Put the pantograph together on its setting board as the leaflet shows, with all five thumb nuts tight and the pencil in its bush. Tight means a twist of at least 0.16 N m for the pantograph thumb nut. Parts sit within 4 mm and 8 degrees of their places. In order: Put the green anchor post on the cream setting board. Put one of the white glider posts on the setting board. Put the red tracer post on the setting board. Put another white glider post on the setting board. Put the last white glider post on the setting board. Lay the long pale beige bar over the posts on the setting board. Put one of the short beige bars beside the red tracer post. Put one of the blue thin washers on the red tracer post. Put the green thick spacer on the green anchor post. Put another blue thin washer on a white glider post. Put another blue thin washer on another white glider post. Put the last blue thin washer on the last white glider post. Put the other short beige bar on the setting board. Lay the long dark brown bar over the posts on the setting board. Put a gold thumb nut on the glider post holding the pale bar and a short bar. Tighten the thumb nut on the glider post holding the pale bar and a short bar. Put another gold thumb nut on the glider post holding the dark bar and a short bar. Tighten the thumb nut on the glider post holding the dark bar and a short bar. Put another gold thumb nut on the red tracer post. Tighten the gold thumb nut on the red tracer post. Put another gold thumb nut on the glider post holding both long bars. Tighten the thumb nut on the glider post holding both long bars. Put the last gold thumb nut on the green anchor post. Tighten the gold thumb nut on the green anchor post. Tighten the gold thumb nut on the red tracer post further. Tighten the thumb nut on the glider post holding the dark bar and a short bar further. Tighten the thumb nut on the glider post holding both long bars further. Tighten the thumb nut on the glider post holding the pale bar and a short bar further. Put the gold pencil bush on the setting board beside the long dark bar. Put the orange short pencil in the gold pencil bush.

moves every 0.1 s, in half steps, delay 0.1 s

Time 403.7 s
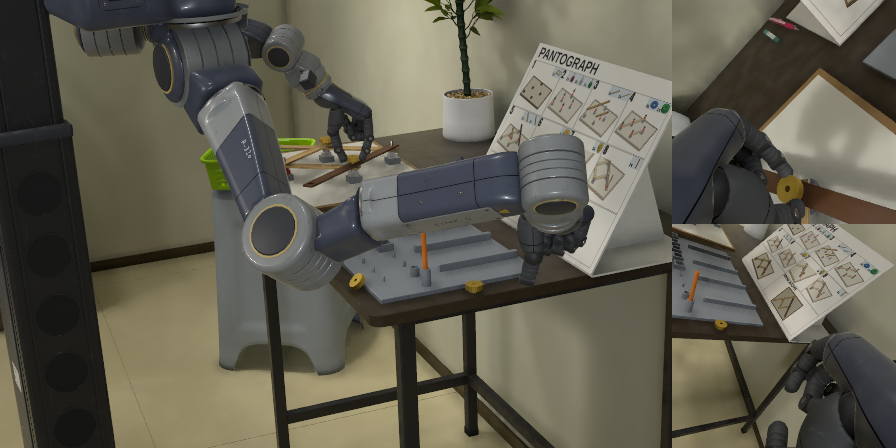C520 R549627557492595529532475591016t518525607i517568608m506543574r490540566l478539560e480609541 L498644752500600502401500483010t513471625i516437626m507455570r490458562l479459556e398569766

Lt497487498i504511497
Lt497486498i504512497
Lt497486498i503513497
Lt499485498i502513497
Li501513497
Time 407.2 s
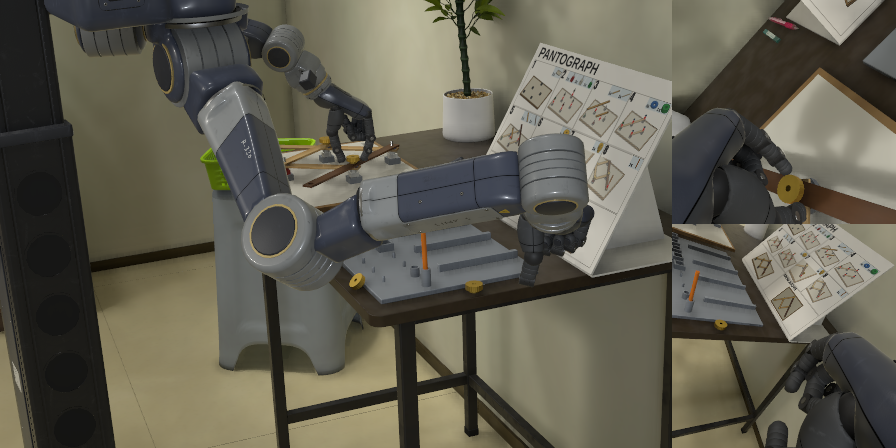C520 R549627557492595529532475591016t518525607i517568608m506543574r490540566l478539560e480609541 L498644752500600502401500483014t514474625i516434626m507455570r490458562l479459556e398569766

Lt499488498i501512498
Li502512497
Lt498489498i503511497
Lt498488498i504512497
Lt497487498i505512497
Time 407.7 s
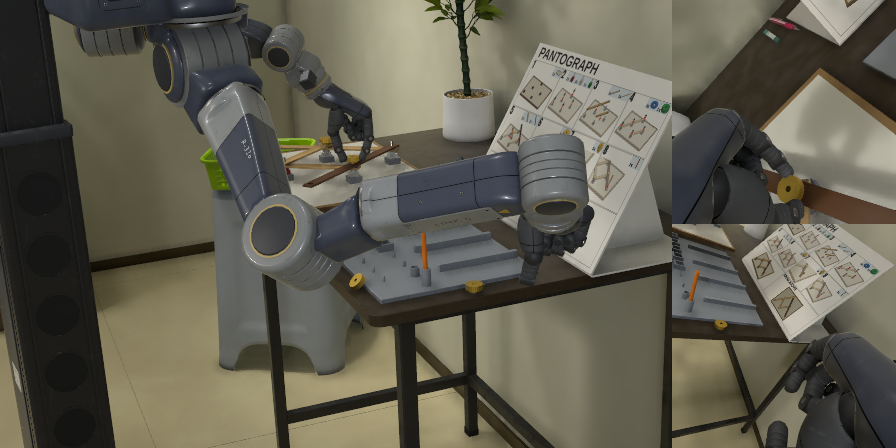C520 R549627557492595529532475591016t518525607i517568608m506543574r490540566l478539560e480609541 L498644752500600502401500483010t512471625i517437626m507455570r490458562l479459556e398569766

Lt497486497i504512496
Lt498485497i504513496
Li502513497
Lt501486498
Lt497497500i502502500
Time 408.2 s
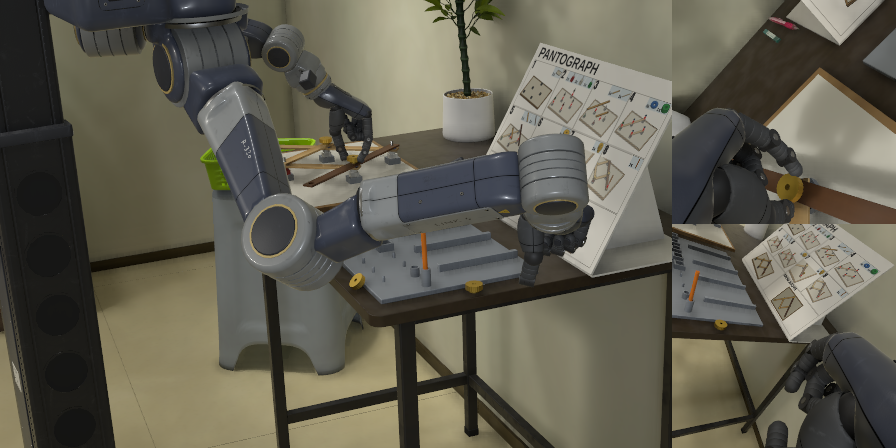C520 R549627557492595529532475591016t518525607i517568608m506543574r490540566l478539560e480609541 L498644752500600502401500483004t504467624i526441626m507455570r490458562l479459556e398569766

Lt496500500i504500499
Lt496501500i505498499
Lt499503500i502496500
Lt505506500i495493500
L498500500t511508500i488492500
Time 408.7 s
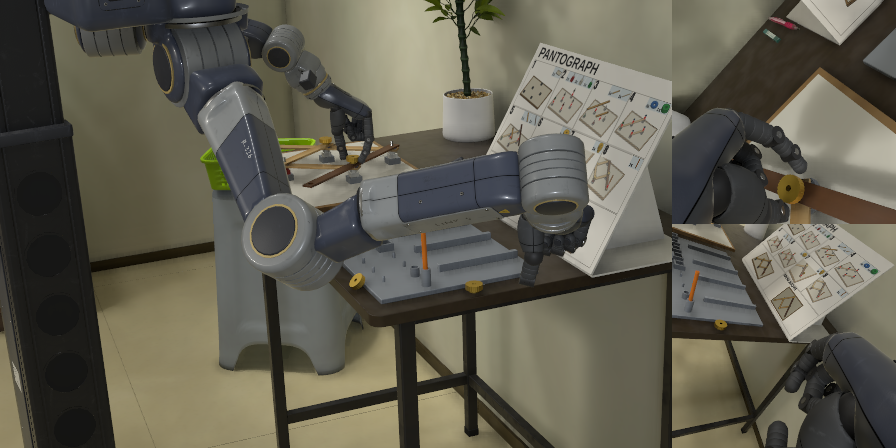C520 R549627557492595529532475591016t518525607i517568608m506543574r490540566l478539560e480609541 L498644752500600502401500483005t499467624i531440625m507455570r490458562l479459556e398569766

Lt514507500i486494500
Lt510502500i490499500
Lt506495499i496506499
Lt503489498i500512498
Lt502487498i501513498
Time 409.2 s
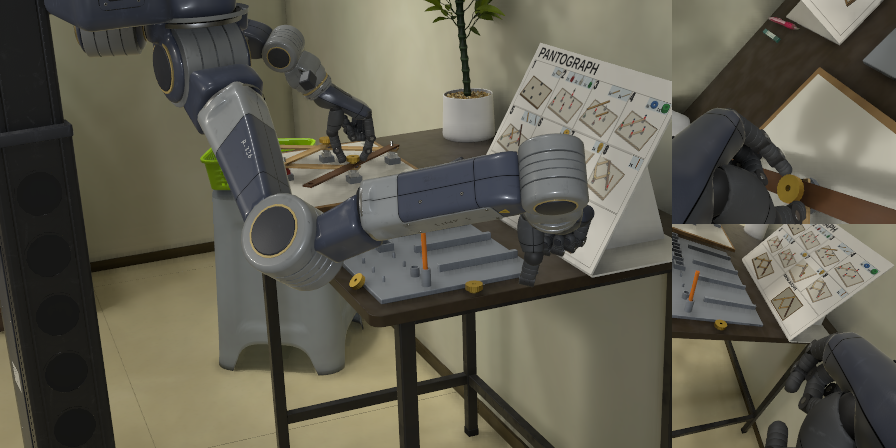C520 R549627557492595529532475591016t518525607i517568608m506543574r490540566l478539560e480609541 L498644752500600502401500483012t514473624i516435625m507455570r490458562l479459556e398569766

Lt499489498
Lt498489498i502511497
Lt497488498i503511497
Lt497487498i505512497
Lt497486498i505512497
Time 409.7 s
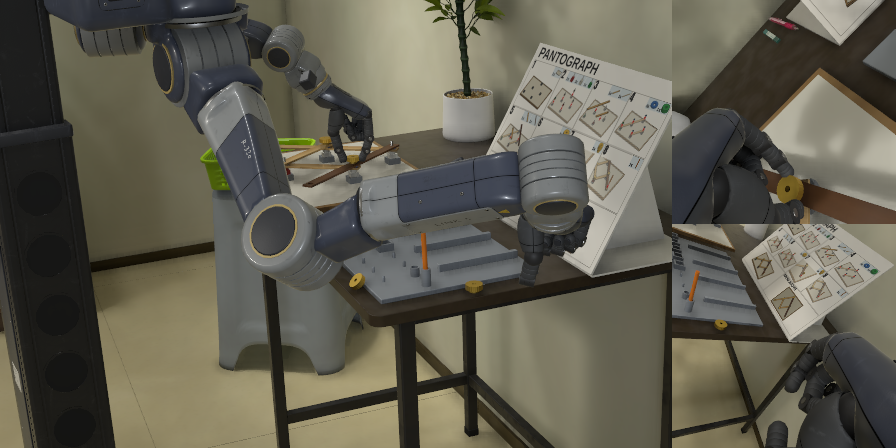C520 R549627557492595529532475591016t518525607i517568608m506543574r490540566l478539560e480609541 L498644752500600502401500483010t511471625i517437626m507455570r490458562l479459556e398569766

Lt497486497i504513496
Lt499485498i503513497
Lt500485498i501513497
hold
Lt497498500i503500500
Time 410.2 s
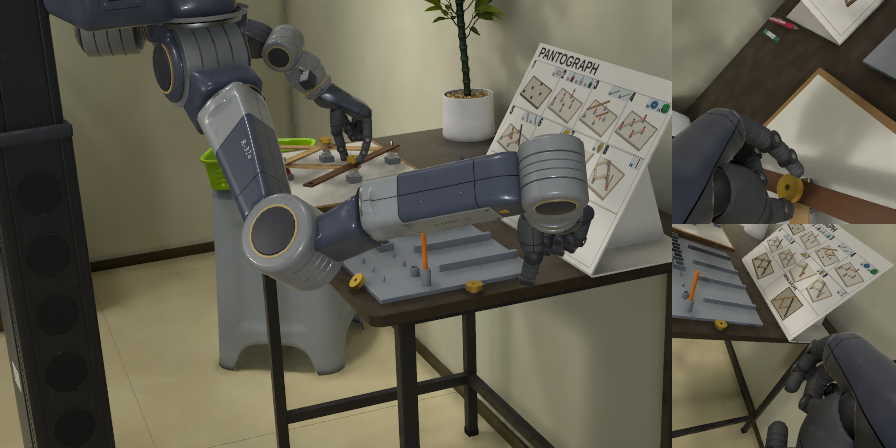C520 R549627557492595529532475591016t518525607i517568608m506543574r490540566l478539560e480609541 L498644752500600502401500483003t502466625i527442626m507455570r490458562l479459556e398569766

Lt496502500i504498500
Lt497503500i503497500
Lt502505500i498494500
Lt509507500i491492500
Lt514507500i487493500
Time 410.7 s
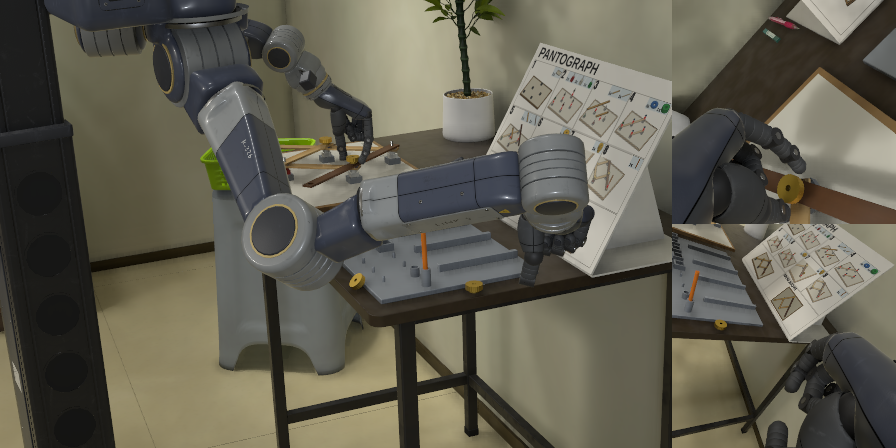C520 R549627557492595529532475591016t518525607i517568608m506543574r490540566l478539560e480609541 L498645752500600502401500483007t500469625i529438626m507455570r490458562l479459556e398569766

Lt512504499i488497499
Lt508498499i494503499
Lt504492498i498509498
Lt502488498i501512498
Lt499489498i501512498
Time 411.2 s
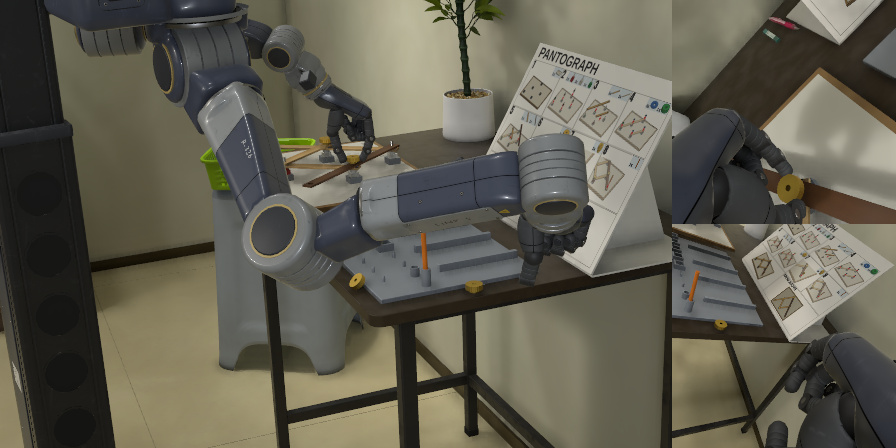C520 R549627557492595529532475591016t518525607i517568608m506543574r490540566l478539560e480609541 L498644752500600502401500483011t514472624i516436625m507455570r490458562l479459556e398569766

Lt498489498i502511498
Lt497489498i503511497
Lt497488497i504512496
Lt497487497i504512496
Lt497486498i504512497
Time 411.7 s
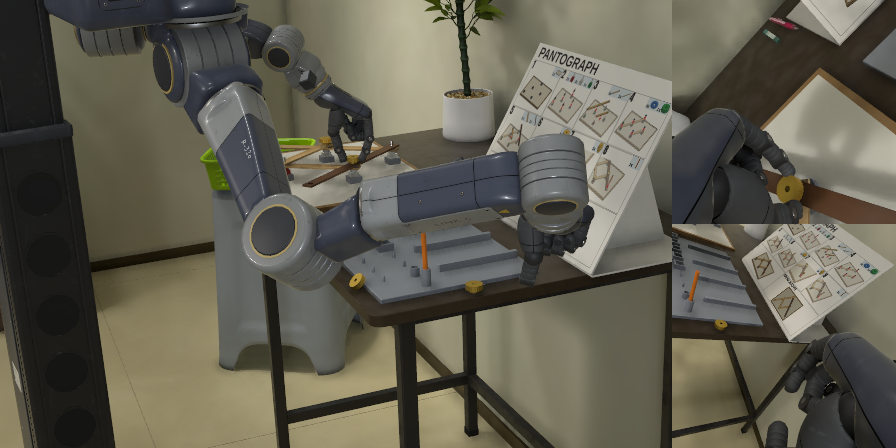C520 R549627557492595529532475591016t518525607i517568608m506543574r490540566l478539560e480609541 L498644752500600502401500483009t510471625i519438626m507455570r490458562l479459556e398569766

Lt498485498i503513497
Li502513497
Lt501486498i500513497
Lt497497500i503502500
Lt496500500i505499500
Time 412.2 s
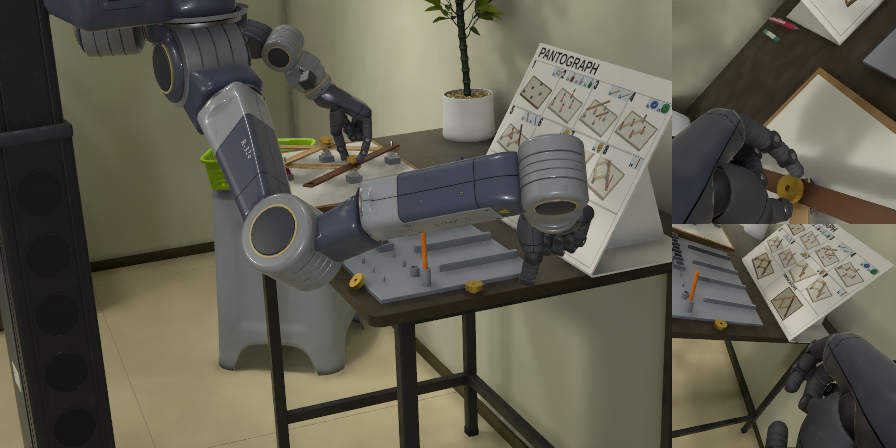C520 R549627557492595529532475591016t518525607i517568608m506543574r490540566l478539560e480609541 L498644752500600502401500483001t502465625i526443626m507455570r490458562l479459556e398569766

Lt496502500i504497500
Lt500504500i501495500
Lt507507500i494493500
Lt513508500i488492500
Lt514507500i487494500
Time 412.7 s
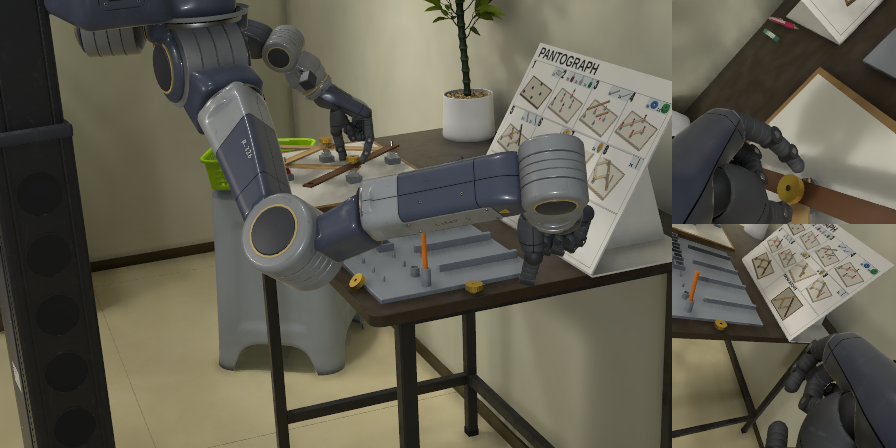C520 R549627557492595529532475591016t518525607i517568608m506543574r490540566l478539560e480609541 L498645752500600502401500483010t503470625i527436626m507455570r490458562l479459556e398569766

Lt509501499i491500499
Lt505494499i496507499
Lt502488498i500512498
Lt499488498i501513498
hold
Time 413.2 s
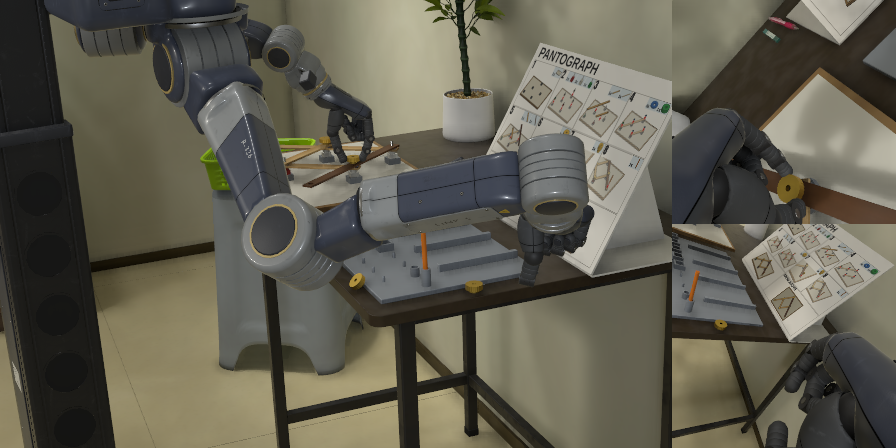C520 R549627557492595529532475591016t518525607i517568608m506543574r490540566l478539560e480609541 L498644752500600502401500483011t514471624i516436626m507455570r490458562l479459556e398569766

Lt498489498i503511497
Lt498488497i504512496
Lt497487497i505512496
Lt497486498i504512497
Lt497485498i503513497
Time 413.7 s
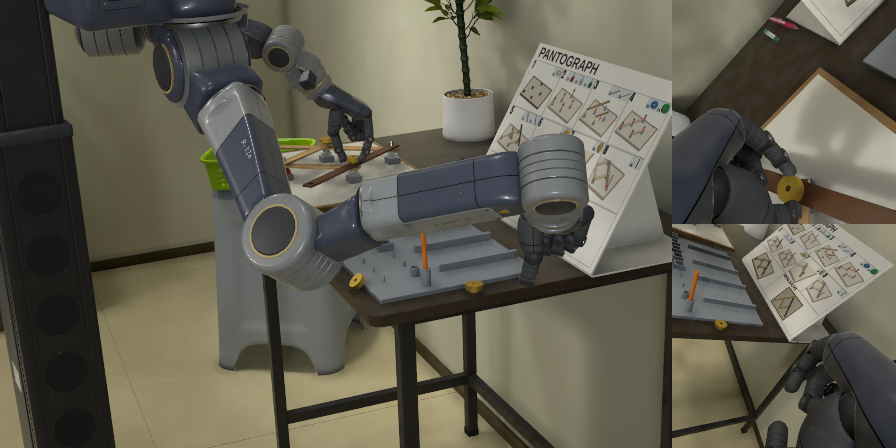C520 R549627557492595529532475591016t518525607i517568608m506543574r490540566l478539560e480609541 L498644752500600502401500483009t509471624i520438626m507455570r490458562l479459556e398569766

Lt499485498i502513497
hold
Lt497496500i503503500
Lt497499500i504500500
Lt496501500i505498500
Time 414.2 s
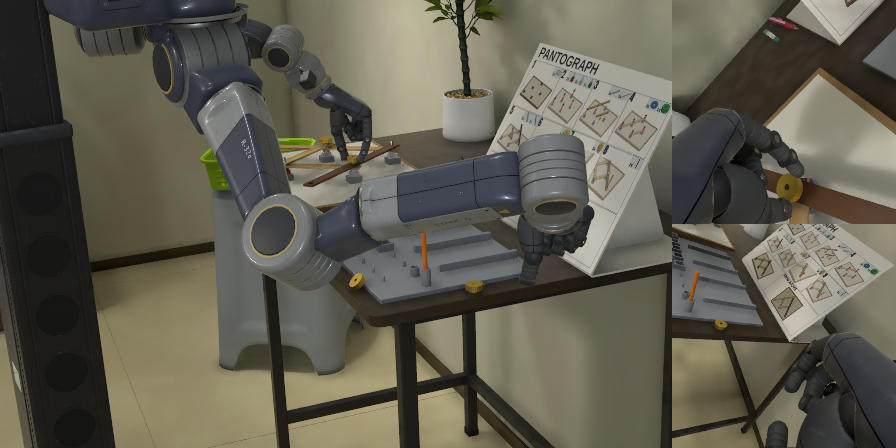C520 R549627557492595529532475591016t518525607i517568608m506543574r490540566l478539560e480609541 L498644752500600502401500483003t502466625i527442626m507455570r490458562l479459556e398569766

Lt498502499i502497499
Lt503506500i496494500
Lt510508500i490493500
Lt514507500i487493500
Lt512503500i490498500
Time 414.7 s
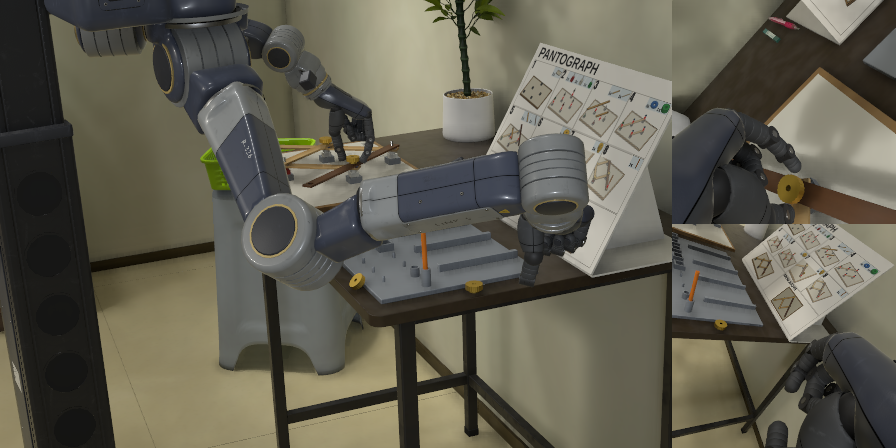C520 R549627557492595529532475591016t518525607i517568608m506543574r490540566l478539560e480609541 L498644752500600502401500483012t505472625i524435626m507455570r490458562l479459556e398569766

Lt507496499i494504499
Lt503490498i498510498
Lt502487498i501513498
Lt499489498i502512497
Lt498489498
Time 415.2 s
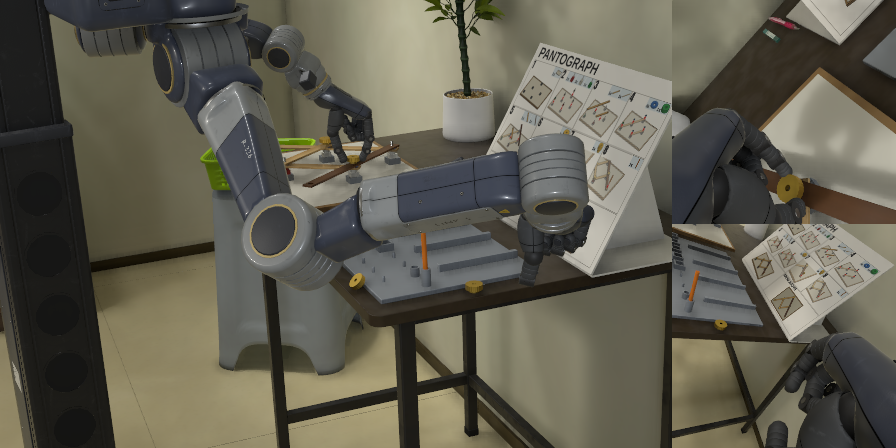C520 R549627557492595529532475591016t518525607i517568608m506543574r490540566l478539560e480609541 L498644752500600502401500483010t514471624i515436626m507455570r490458562l479459556e398569766

Lt497489498i503512497
Lt497487498i504511497
Lt497486498i505512497
Lt497486497i504512496
Lt499485498i503513497
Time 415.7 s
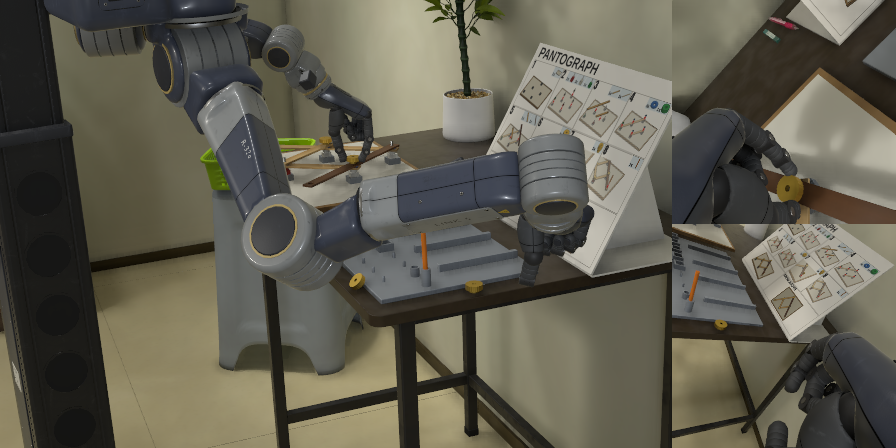C520 R549627557492595529532475591016t518525607i517568608m506543574r490540566l478539560e480609541 L498644752500600502401500483009t509470625i520438626m507455570r490458562l479459556e398569766

Lt500486498i501513497
Lt502486498i500513497
Lt497498500i503502500
Lt495501500i504499500
Lt496502500i503497500
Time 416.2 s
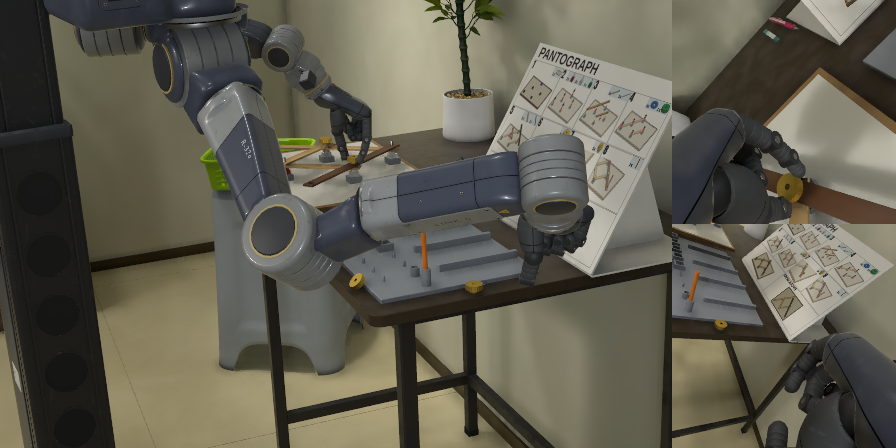C520 R549627557492595529532475591016t518525607i517568608m506543574r490540566l478539560e480609541 L498644752500600502401500483002t502466625i528443626m507455570r490458562l479459556e398569766

Lt501504499i499494499
Lt508507500i493492500
Lt514508500i488492500
Lt513506500i488495500
Lt509499499i492502499
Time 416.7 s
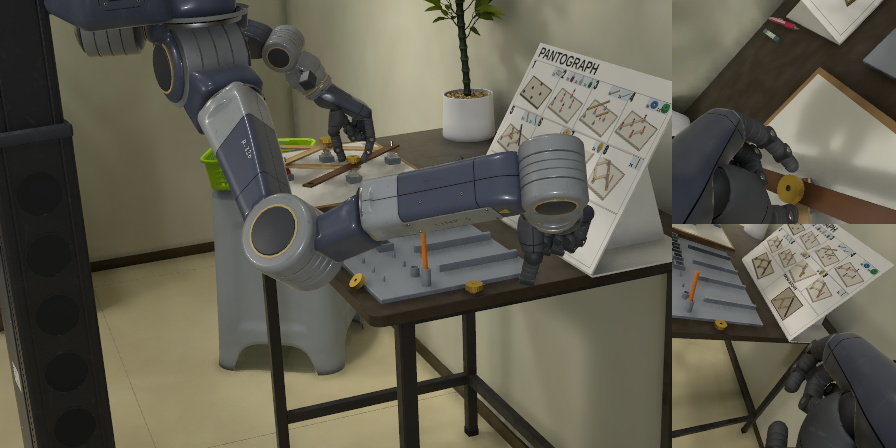C520 R549627557492595529532475591016t518525607i517568608m506543574r490540566l478539560e480609541 L498644752500600502401500483014t509474625i521433626m507455570r490458562l479459556e398569766

Lt504492498i497509498
Lt502487498i500513498
Lt499488498i502512498
Lt498489498
Li503511497
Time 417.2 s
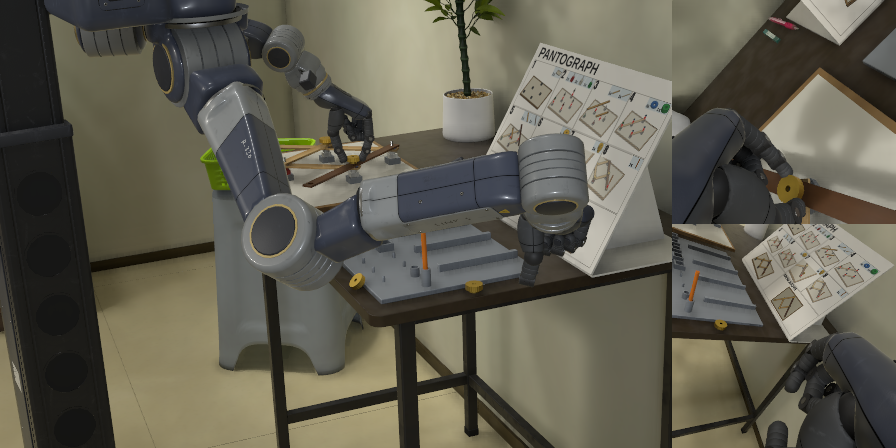C520 R549627557492595529532475591016t518525607i517568608m506543574r490540566l478539560e480609541 L498644752500600502401500483010t514471625i516436626m507455570r490458562l479459556e398569766

Lt497488498i503512497
Lt497487498i504512497
Lt497486498i504513497
Lt498485498i504513497
Lt499485498i502513497
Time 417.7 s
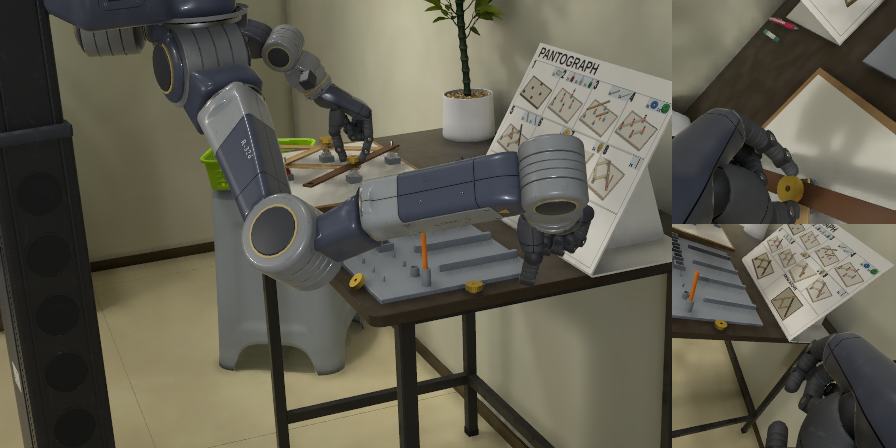C520 R549627557492595529532475591016t518525607i517568608m506543574r490540566l478539560e480609541 L498644752500600502401500483008t507470625i522439626m507455570r490458562l479459556e398569766

Li500513496
Lt497496499i503502499
Lt496499499i504500499
Lt495501500i504498500
Lt498503500i501496500
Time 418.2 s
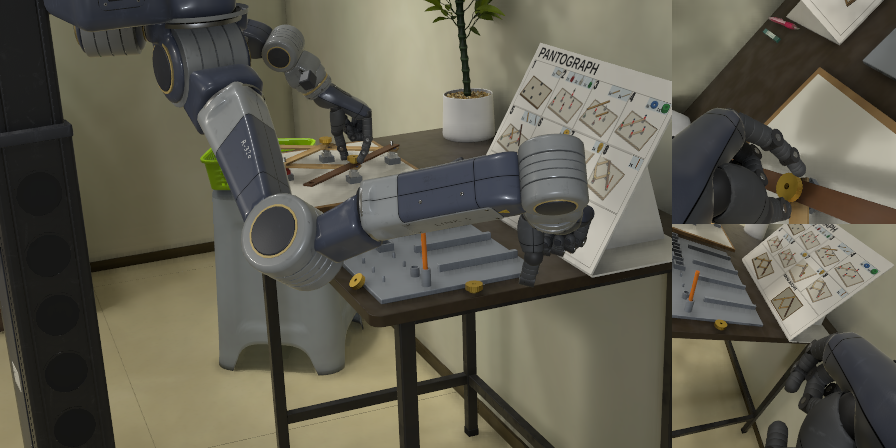C520 R549627557492595529532475591016t518525607i517568608m506543574r490540566l478539560e480609541 L498644752500600502401500483002t500466625i529442625m507455570r490458562l479459556e398569766

L498500500t505506500i495493500
Lt512508500i489492500
Lt515507500i487494500
Lt511502500i490499500
Lt506495499i495506499
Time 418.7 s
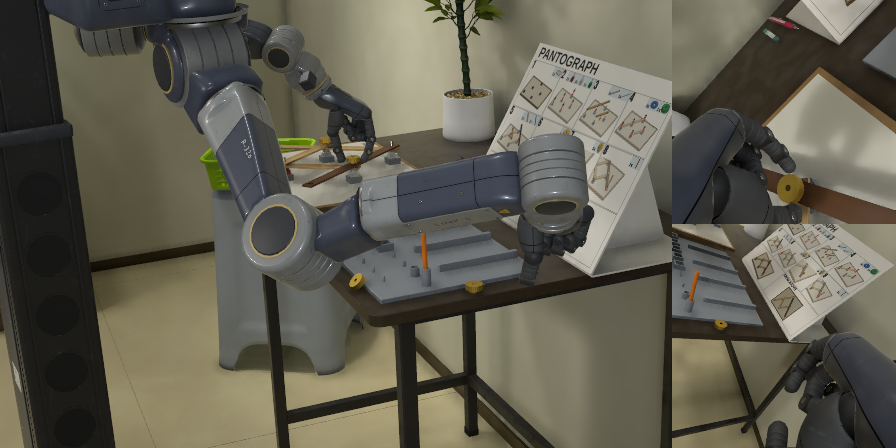C520 R549627557492595529532475591016t518525607i517568608m506543574r490540566l478539560e480609541 L498645752500600502401500483014t509474625i520433626m507455570r490458562l479459556e398570766

Lt502489498i499511498
Lt501487498i501512498
Lt498489498i502512498
Lt498489497i503512497
Lt497488497i504512497
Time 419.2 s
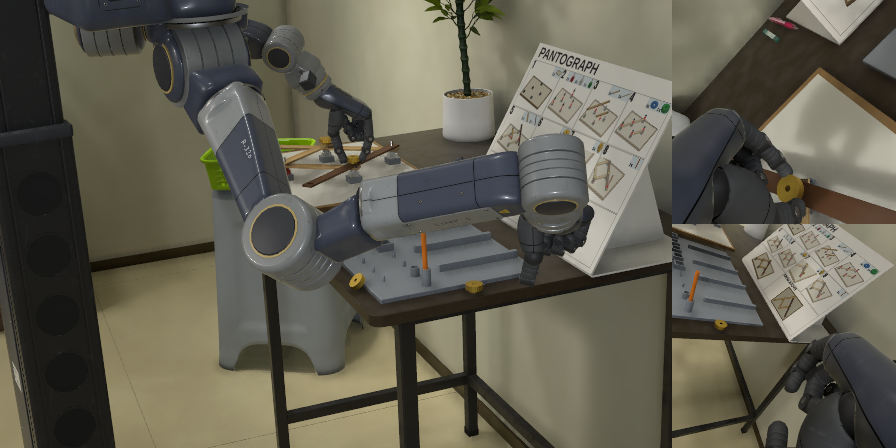C520 R549627557492595529532475591016t518525607i517568608m506543574r490540566l478539560e480609541 L498645752500600502401500483010t513471625i516436626m507455570r490458562l479459556e398570766

Lt497488497i504512496
Lt497487497i504512496
Lt497486498i503513497
Lt498485498i503513497
Lt500485498i502513497
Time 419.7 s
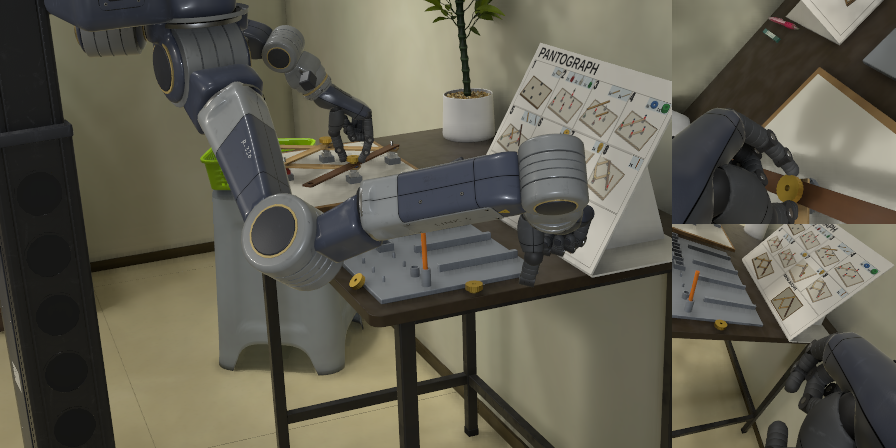C520 R549627557492595529532475591016t518525607i517568608m506543574r490540566l478539560e480609541 L498645752500600502401500483007t506469625i523439626m507455570r490458562l479459556e398570766

hold
Lt497498500i503501500
Lt496502500i504498500
Lt497503500i503497500
Lt502505500i498494500
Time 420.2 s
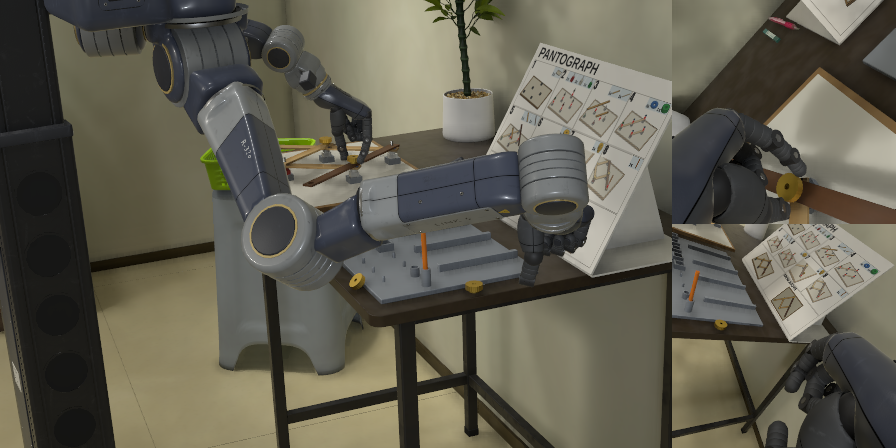C520 R549627557492595529532475591016t518525607i517568608m506543574r490540566l478539560e480609541 L498645752500600502401500483003t500466625i529442626m507455570r490458562l479459556e398570766

Lt509507500i491492500
Lt514507500i487493500
Lt512504500i488497500
Lt507498499i493503499
Lt504491498i498509498
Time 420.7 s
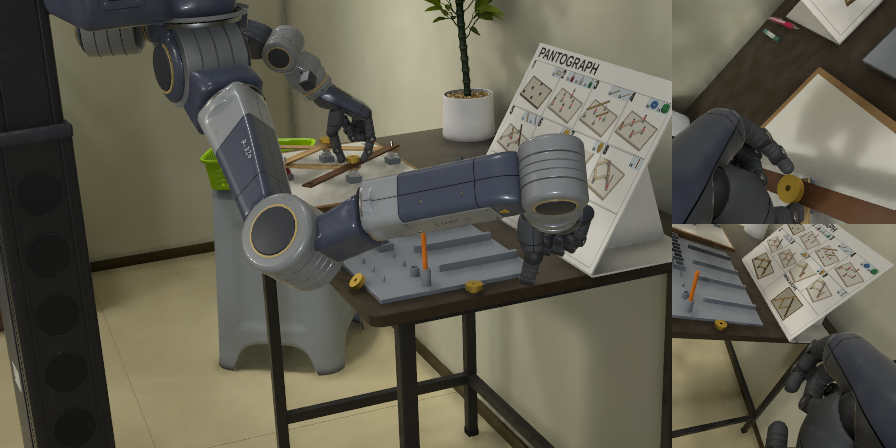C520 R549627557492595529532475591016t518525607i517568608m506543574r490540566l478539560e480609541 L498645752500600502401500483015t511474625i518433626m507455570r490458562l479459556e398570766

Lt502488498i501513498
Lt499489498i501512497
Lt498489498i502512497
Li503511497
Lt498487498i505511497
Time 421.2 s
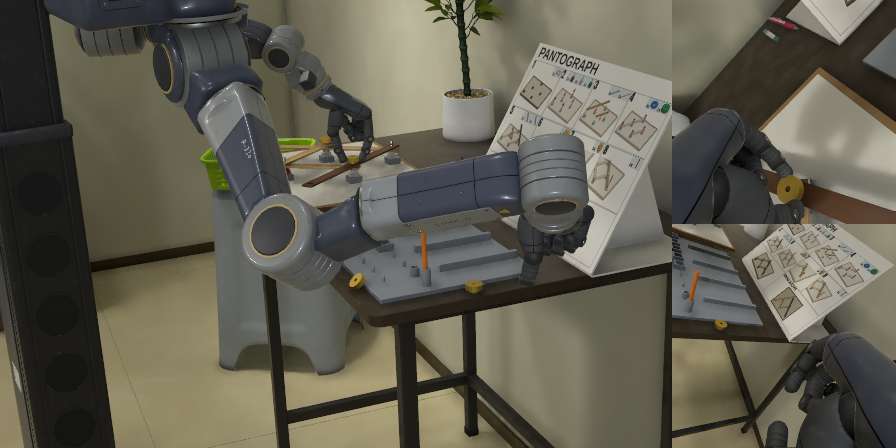C520 R549627557492595529532475591016t518525607i517568608m506543574r490540566l478539560e480609541 L498645752500600502401500483010t513472625i515437626m507455570r490458562l479459556e398570766

Lt497487498i505512497
Lt497486498i504513497
Lt498485498i503513497
Li502513497
Lt501486498
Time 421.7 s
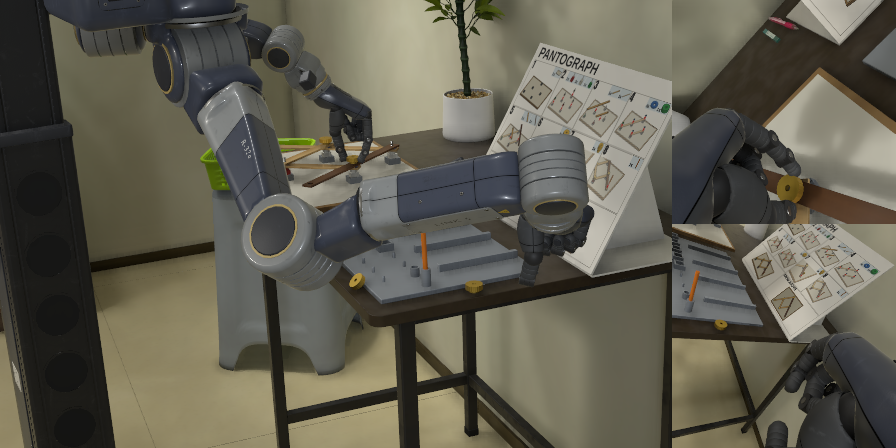C520 R549627557492595529532475591016t518525607i517568608m506543574r490540566l478539560e480609541 L498644752500600502401500483005t504468625i525440626m507455570r490458562l479459556e398570766

Lt497497500i502502500
Lt496500500i503499500
Lt496502500i503497500
Lt500504499i500495499
Lt507507500i495493500
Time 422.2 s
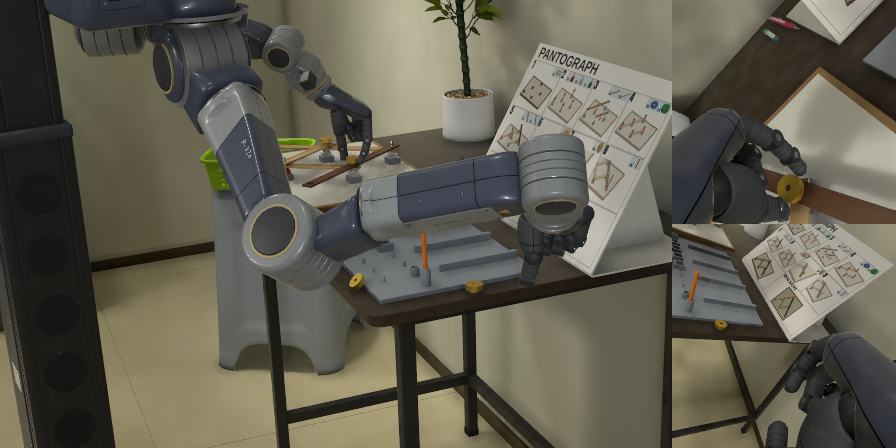C520 R549627557492595529532475591016t518525607i517568608m506543574r490540566l478539560e480609541 L498645752500600502401500483004t498467625i530441626m507455570r490458562l479459556e398570766

Lt513508500i489492500
Lt514507500i487494500
Lt510501499i491500499
Lt505493499i496507499
Lt502488498i500513498
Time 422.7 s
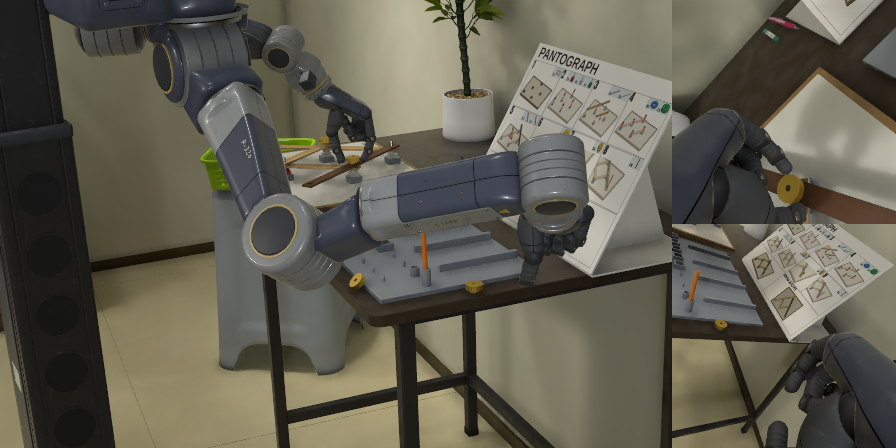C520 R549627557492595529532475591016t518525607i517568608m506543574r490540566l478539560e480609541 L498645752500600502401500483015t514474624i516433625m507455570r490458562l479459556e398570766

Lt498488498i501513498
hold
Lt498489498i503511497
Lt498488498i504511497
Lt497487497i504512496
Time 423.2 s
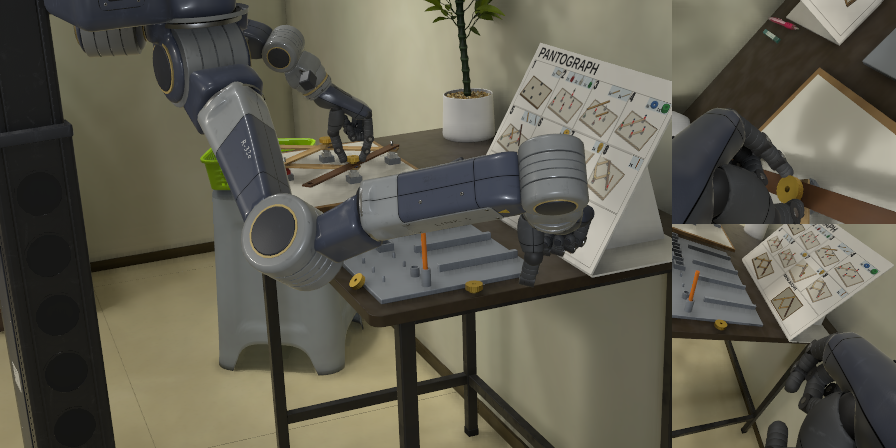C520 R549627557492595529532475591016t518525607i517568608m506543574r490540566l478539560e480609541 L498644752500600502401500483010t513471625i516437626m507455570r490458562l479459556e398570766

Lt497487497i504512496
Lt498486498i504513497
Lt499485498
Li501512497
Lt496496500i502502500
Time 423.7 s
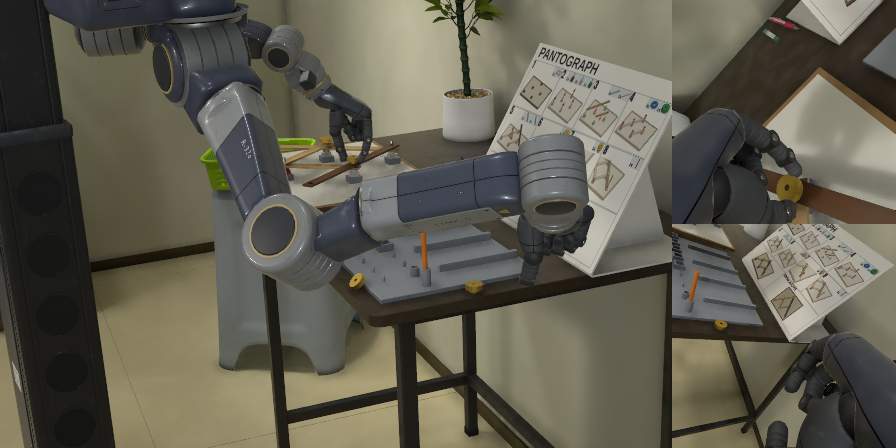C520 R549627557492595529532475591016t518525607i517568608m506543574r490540566l478539560e480609541 L498644752500600502401500483005t505468625i525441626m507455570r490458562l479459556e398570766

Lt496499500i503500500
Lt495501500i504498500
Lt498503499i502497499
Lt504505500i497494500
Lt511507500i491493500
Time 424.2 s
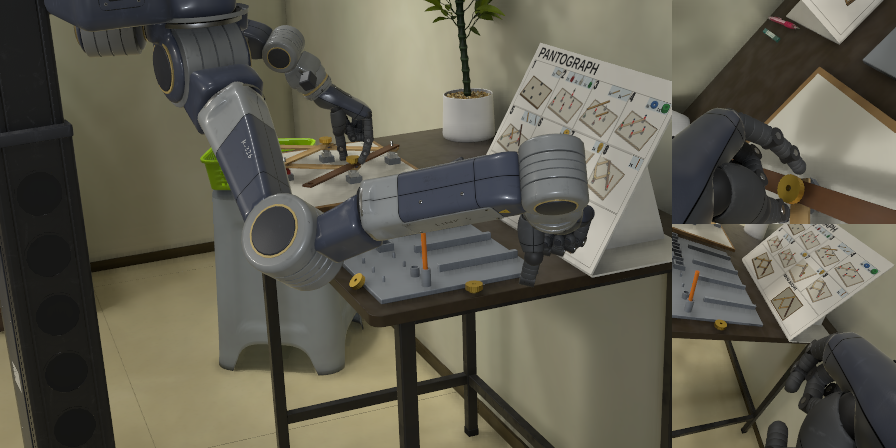C520 R549627557492595529532475591016t518525607i517568608m506543574r490540566l478539560e480609541 L498645752500600502401500483006t499468625i529439625m507455570r490458562l479459556e398570766

Lt514507500i487494500
Lt511503499i490498499
Lt506496499i494504499
Lt503490498i499510498
Lt502487498i501513498
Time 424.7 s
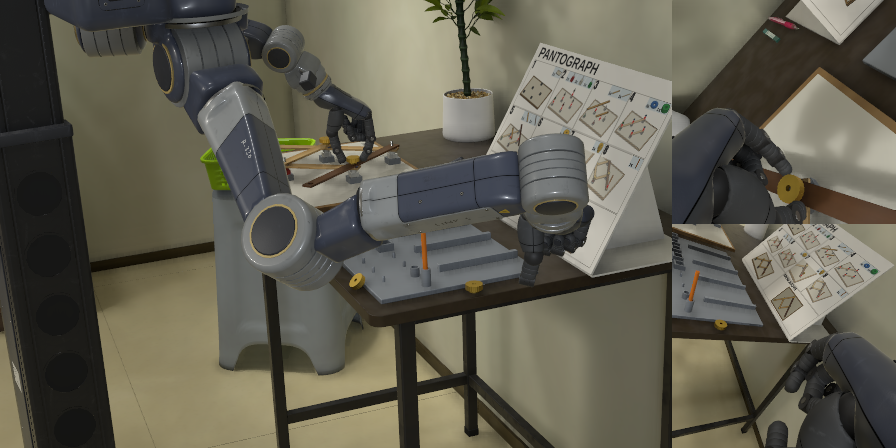C520 R549627557492595529532475591016t518525607i517568608m506543574r490540566l478539560e480609541 L498645752500600502401500483012t514473624i516435625m507455570r490458562l479459556e398570766

Lt499489498
hold
Lt498489498i502511497
hold
Li503511497
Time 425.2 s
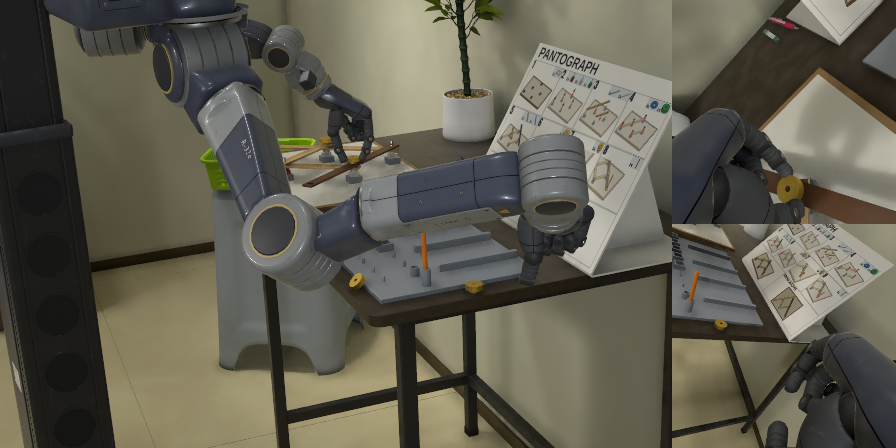C520 R549627557492595529532475591016t518525607i517568608m506543574r490540566l478539560e480609541 L498644752500600502401500483010t513471625i516437626m507455570r490458562l479459556e398570766

Lt499489497
hold
hold
Lt499489497
Lt499501500i502500500
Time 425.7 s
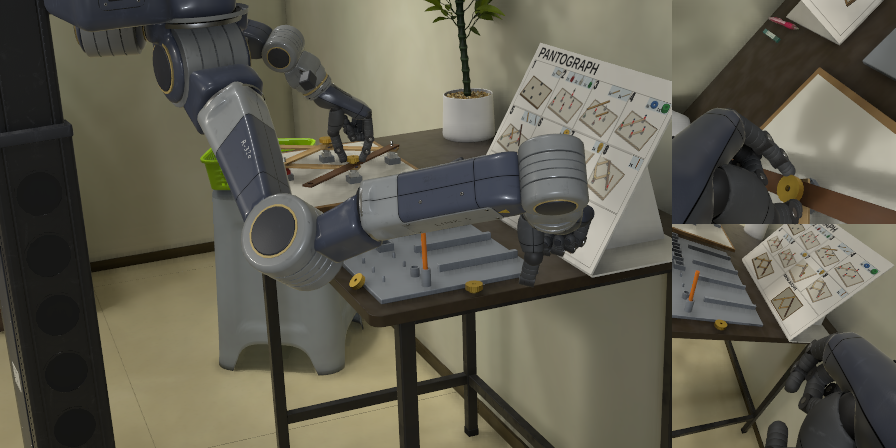C520 R549627557492595529532475591016t518525607i517568608m506543574r490540566l478539560e480609541 L498644752500600502401500483009t511471625i518437626m507455570r490458562l479459556e398570766

Lt498504500i502497500
Li502496500
Lt500503500i499497500
Lt503502500i498498500
Lt505501500i496499500
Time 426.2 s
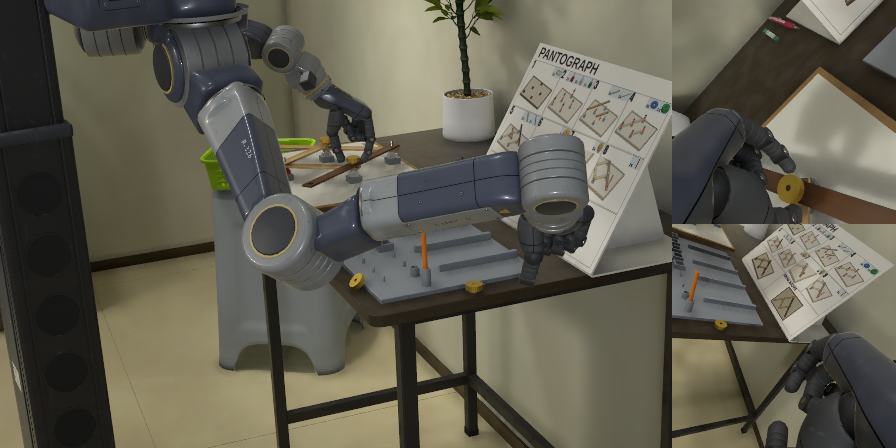C520 R549627557492595529532475591016t518525607i517568608m506543574r490540566l478539560e480609541 L498645752500600502401500483015t509475625i520433626m507455570r490458562l479459556e398570766

Li496499500
Lt503497499i498503499
Lt502491499i500509499
Lt501487498i501513497
Lt499488498i501512497
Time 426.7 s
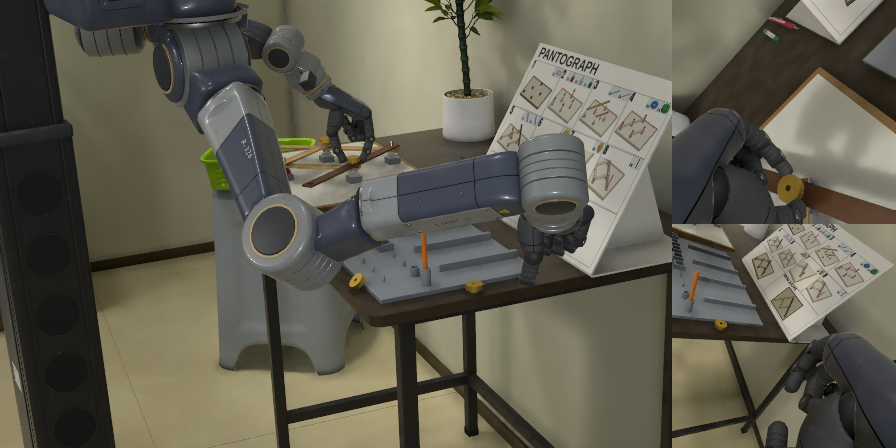C520 R549627557492595529532475591016t518525607i517568608m506543574r490540566l478539560e480609541 L498645752500600502401500483011t515472624i516436626m507455570r490458562l479459556e398570766

Li501511497
hold
hold
Lt499489497i502511497
hold
hold
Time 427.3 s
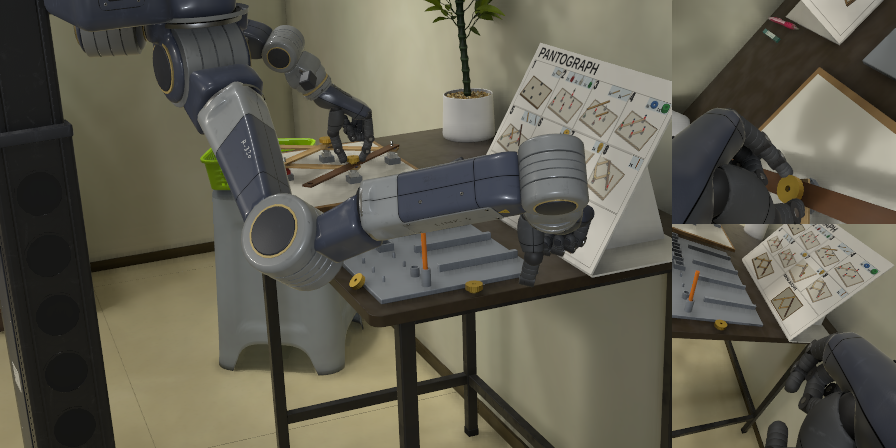C520 R549627557492595529532475591016t518525607i517568608m506543574r490540566l478539560e480609541 L498645752500600502401500483010t513471625i516437626m507455570r490458562l479459556e398570766

Li502511497
hold
Lt502490498i501510497
Lt502495499i501505498
Lt500502500i500498500
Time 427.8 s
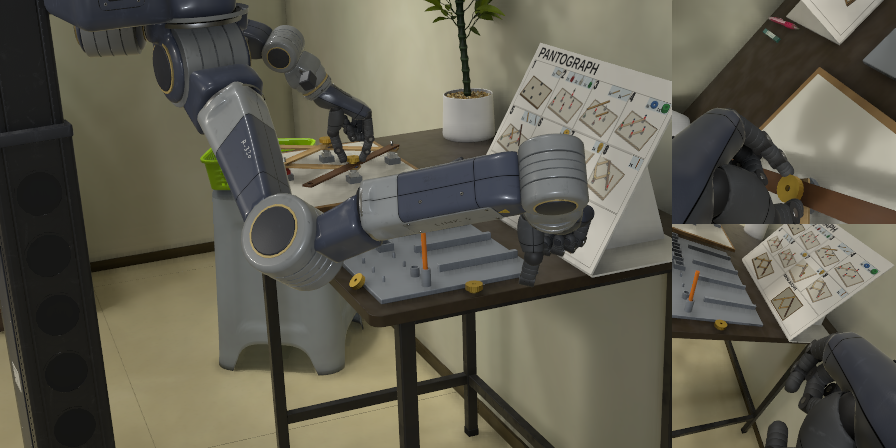C520 R549627557492595529532475591016t518525607i517568608m506543574r490540566l478539560e480609541 L498645752500600502401500483010t513471625i517436626m507455570r490458562l479459556e398570766

Lt500504500i501496500
Li500496500
Li499498500
Lt501501500
Lt502501500i498500500
L498500500t501500500i500499500
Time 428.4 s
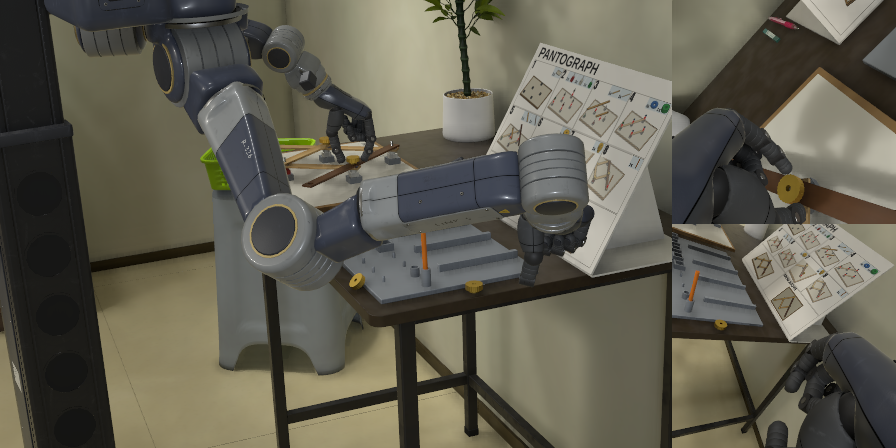C520 R549627557492595529532475591016t518525607i517568608m506543574r490540566l478539560e480609541 L498645752500600502401500483016t514475625i516432626m507455570r490458562l479459556e398570766

Lt501500500i499499500m499501503r500501503l500501501
Lt501500500m499501504r500502504l500500502
L498498500t501502500i499498500l500500502
L502482488t501503500i500496500l500500501
L507460473500498500500t500502500i500499500l500501501e516476503
L517462444t500503500i500498500e534478502
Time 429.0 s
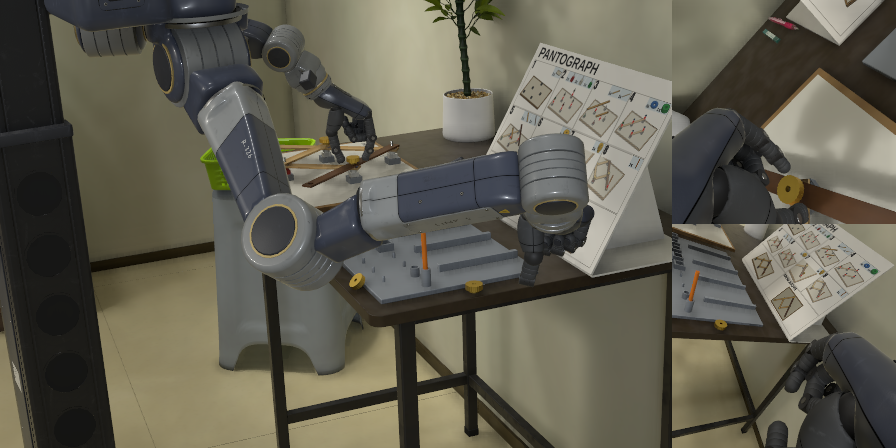C520 R549627557492595529532475591016t518525607i517568608m506543574r490540566l478539560e480609541 L498644752500600502402500483018t515476625i515430626m506456574r490460566l478460558e398569766

L526476415500498500500t500502500e554498504
L529490400e569512501
Re502500498 L531496400500498500500i500499500e578518494
L531498400e583522491
L529498398498498500500e591520482
